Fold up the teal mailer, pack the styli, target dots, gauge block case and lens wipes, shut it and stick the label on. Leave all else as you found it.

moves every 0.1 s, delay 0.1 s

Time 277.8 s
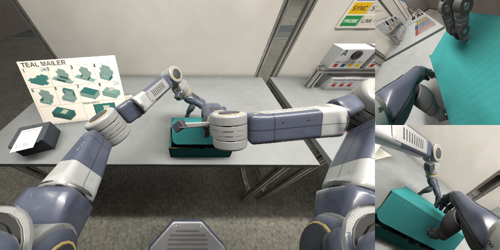C549 R512596330500597526500474597056t515507624i521577626m504578625r487575621l473578609e590548300 L508623362501598479400500496096t516509623i521403626m504393626r487393622l472396602e437578312 E500549

hold
hold
hold
hold
hold
Li501501500
hold
Li501502501
Li501503501
Li502502501
Li502501500
hold
Li502500500
hold
Li501500500
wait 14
Li502501500
hold
hold
Li501503501
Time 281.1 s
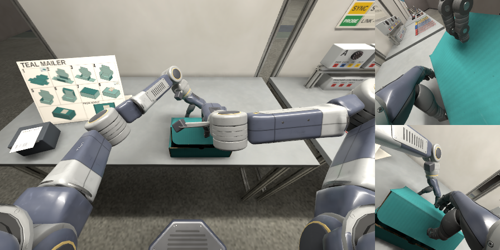C549 R512596330500597526500474597056t515507624i521577626m504578625r487575621l473578609e590548299 L508623362501598479400500496095t516509623i521403626m504393626r487393622l472396602e437578312 E500549

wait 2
Li501501500
hold
Li502501500
Li502502501
Li502501501
Li501502501
hold
Li501501500
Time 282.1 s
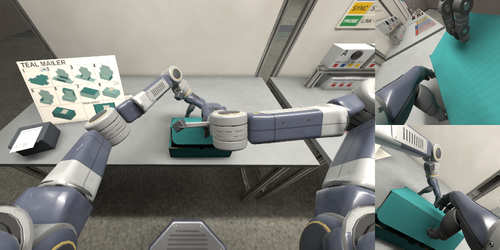C549 R512596330500597526500474597056t515507624i521577626m504578625r487575621l473578609e590548299 L508623362501598479400500496095t516509623i521403627m504393626r487393622l472396602e437578312 E500549

Li502500500
Li502499499
Li502498499
hold
Li501500501
Li501501501
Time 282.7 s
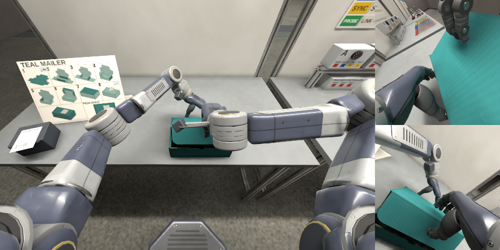C549 R512596330500597526500474597056t515507624i521577626m504578625r487575621l473578609e590548299 L508623362501598479400500496096t516509623i521402626m504393626r487393622l472396602e437578312 E500549

Li501500500
Li502499499
Li502498499
hold
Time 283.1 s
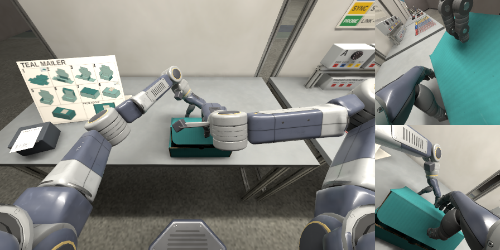C549 R512596330500597526500474597056t515507624i521577626m504578625r487575621l473578609e590548299 L508623362501598479400500496096t516508623i521402626m504393626r487393622l472396602e437578312 E500549

hold
hold
Li501500500
hold
Li501501501
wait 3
Li502500500
Li502499499
